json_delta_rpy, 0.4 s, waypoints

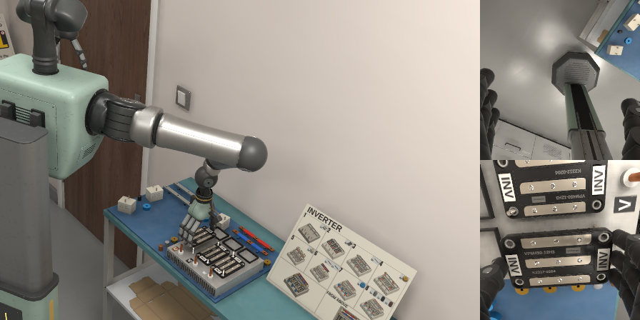R 319 -404 95, -1 -1 -100, -90 43 1, 105, tips 0 -63 145, 23 59 147, 0 59 147, -23 59 147. L 438 209 547, 0 0 -100, 0 -100 0, 126, tips 0 76 145, 23 -74 147, 0 -74 147, -23 -74 147. Base. Camera -1084 -878 1239, 84 22 -49, 33 -93 14

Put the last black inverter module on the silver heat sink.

{"right": {"position": {"x": 0.6, "y": -0.1, "z": -4.8}, "grip": 0.71, "thumb": {"thumb_x": 0.0, "thumb_y": 18.1, "thumb_z": 2.0}, "index": {"index_x": 0.0, "index_y": -9.1, "index_z": 1.0}, "middle": {"middle_x": 0.0, "middle_y": -11.1, "middle_z": 1.0}, "ring": {"ring_x": 0.0, "ring_y": -9.1, "ring_z": 1.0}}, "left": {"position": {"x": 0.0, "y": 0.1, "z": 0.0}, "rotation": {"roll": -0.1, "pitch": -0.1, "yaw": 0.0}}}
